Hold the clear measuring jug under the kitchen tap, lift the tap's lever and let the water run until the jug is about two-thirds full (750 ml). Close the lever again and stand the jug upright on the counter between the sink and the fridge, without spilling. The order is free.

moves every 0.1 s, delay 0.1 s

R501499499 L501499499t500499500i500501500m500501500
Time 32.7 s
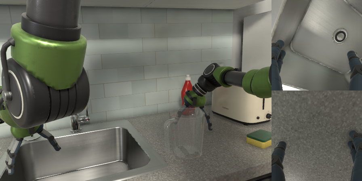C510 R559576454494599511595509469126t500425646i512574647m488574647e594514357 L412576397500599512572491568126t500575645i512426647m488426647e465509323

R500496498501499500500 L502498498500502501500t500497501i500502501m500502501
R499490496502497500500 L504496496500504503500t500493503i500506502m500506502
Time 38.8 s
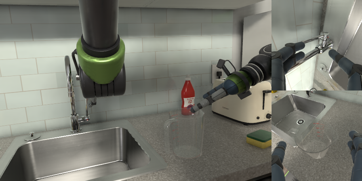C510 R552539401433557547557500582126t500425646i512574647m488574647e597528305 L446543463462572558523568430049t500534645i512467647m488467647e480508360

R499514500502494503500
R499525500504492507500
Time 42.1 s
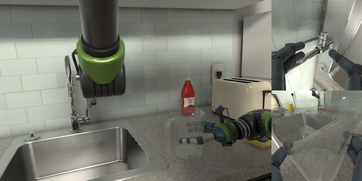C510 R541567406411518543543500590103t500440646i512561647m488560647e598531316 L446543464462572558523568430049t500534645i512467647m488467647e480509360

R493485500
R480478503500501500500
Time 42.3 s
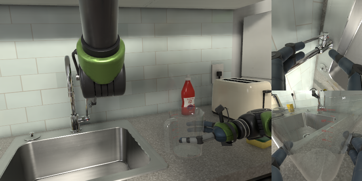C510 R540565406411518543543500590103t500440646i512561647m488560647e598530315 L446543464462572558523568430049t500534645i512467647m488467647e480509360

R467476506500503500500
R453482509500505500500
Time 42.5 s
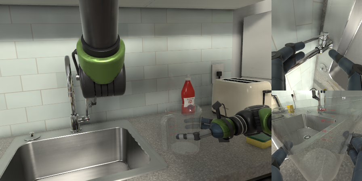C510 R537562407412518543544500590103t500440646i512561647m488560647e598530315 L446543464462572558523568430049t500534645i512467647m488467647e480509360

R443489510501506500500
R438495510501507500500
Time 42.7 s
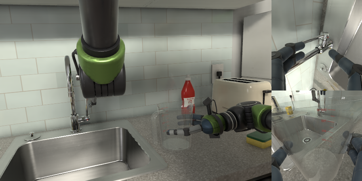C510 R530560408413518546547500589103t500440646i512561647m488560647e600530315 L446543463462572558523568430049t500534645i512467647m488467647e480509360

R436497509501507501500
R435498510500507501500
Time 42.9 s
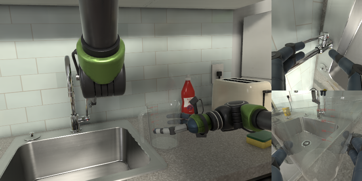C510 R519559410415518549550499587103t500440646i512561647m488560647e603531317 L446543464462572558523568430049t500534645i512467647m488467647e480509360

R434499511500507501500
R433498512500507500500
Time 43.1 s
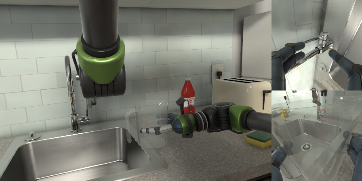C510 R509559412417517553553500585103t500440646i512561647m488560647e604531321 L446543464462572558523568430049t500534645i512467647m488467647e480508360

R433498513500508500500
R433498513500508500500
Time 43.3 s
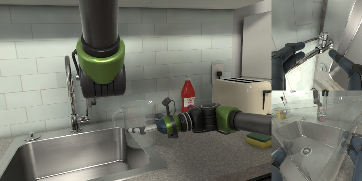C510 R498559414419517556557500582103t500440646i512561647m488560647e603532326 L446543464462572558523568430049t500534645i512467647m488467647e480509360

R433500513500507500500 L500499500i500501500m500501500
R434501513500506500500 L498500504i500501500m500501500
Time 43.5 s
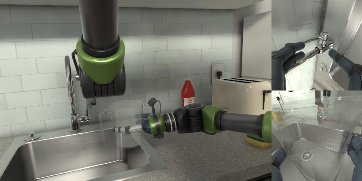C510 R488559416422517560561500580103t500440646i512561647m488560647e600532331 L446543464462572558523568430049t500534645i512467647m488467647e480509360

R435503512500505500500 L495502510
R438507510500505500500 L492504517t500496500i500503500m500503500
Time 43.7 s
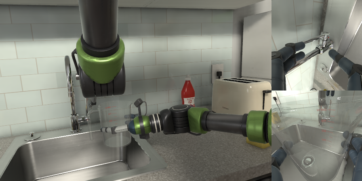C510 R477559418424517562563500577103t500440646i512561647m488560647e594532337 L445543464462572558523568430049t500534645i512468647m488468647e480508361

R441511509 L491505521t500497500i500502500m500502500
R445515510 L490506523t500495499i500504499m500504499
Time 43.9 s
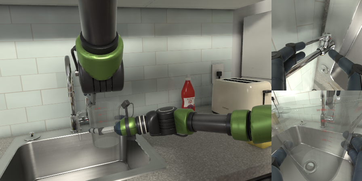C510 R467560419425517564565500576103t500440646i512561647m488560647e587531342 L444544467462572558523568430046t500532645i512469647m488469647e479506363

R448517510500501499500 L490507522t500498500i500503500m500503500
R449519510 L492509517t500496500i500505500m500505500
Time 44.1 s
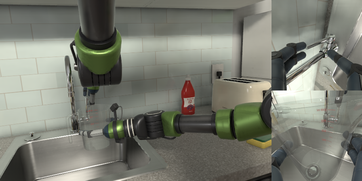C510 R456564421426517565566500575103t500440646i512561647m488560647e576528349 L441546472462572558523568430041t500529645i512471646m488471646e478501368

R452520509 L494511512t500498500i500502500m500502500
R460516507 L497512507t500488497i500509498m500509498
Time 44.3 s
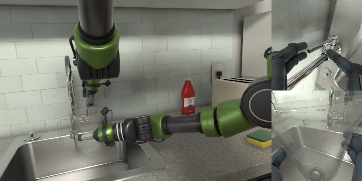C510 R450566422426517566566500575103t500440646i512561647m488560647e572527352 L440547474462572558523568430038t500528645i512473646m488473646e477499369

R470512505 L499511504t500496500i500504500m500504500
R483506502 Lt500498501i500503501m500503501
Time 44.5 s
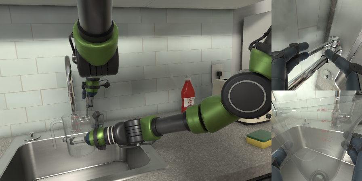C510 R443569423426517566567500575103t500440646i512561647m488560647e563523356 L439549476462572558523568430028t500523644i512477645m488477645e476497371

R492502500 Lt500497500i500503500m500503500
L502500499t500485495i500512496m500512496
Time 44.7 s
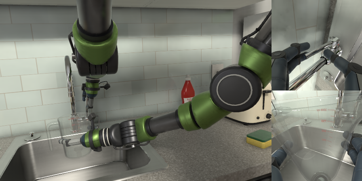C510 R440571424427517566567499575103t500440646i512561647m488560647e558519359 L439551476462572558523568430028t500523645i512478646m488478646e476496371

Lt500499500i500502500m500502500
Lt500495499i500505499m500505499
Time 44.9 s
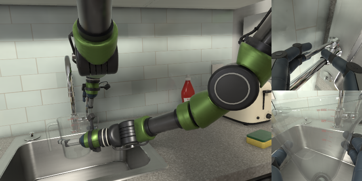C510 R439571424427518566566500575103t500440646i512561647m488560647e556519360 L439551476462572558523568430014t500514642i512484644m488483645e476496371

Lt500508503i500494502m500495502
Lm500495502
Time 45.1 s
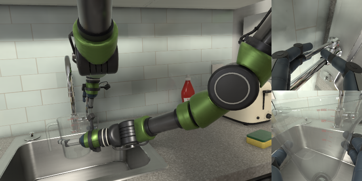C510 R439571424426518565566500575103t500440646i512561647m488560647e556518360 L439551476462572558523568430016t500516643i512484645m488483645e476496371

Lt500506502m500494502
L502498499i500498501m500498501
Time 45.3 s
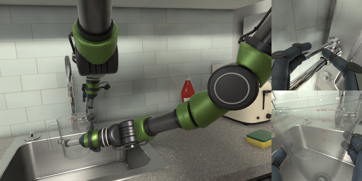C510 R439571424426518565566499575103t500440646i512561647m488560647e556518360 L439551476462572558523568430024t500521645i512480646m488479647e476496371

R502497499
L502498499m500501499
R502498500
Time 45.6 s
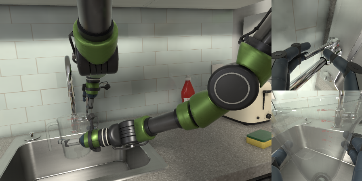C510 R439571424426518565566499575103t500440646i512561647m488560647e556519360 L439551476462572558523568430026t500522645i512479647m488478647e476496371

hold
hold
hold
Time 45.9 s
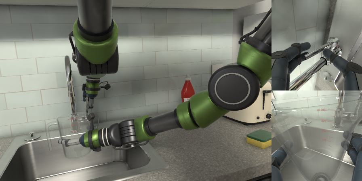C510 R439571424426518565566499575103t500440646i512561647m488560647e556519360 L439551476462572558523568430026t500522645i512479647m488479646e476496371

L504498492
L506498486
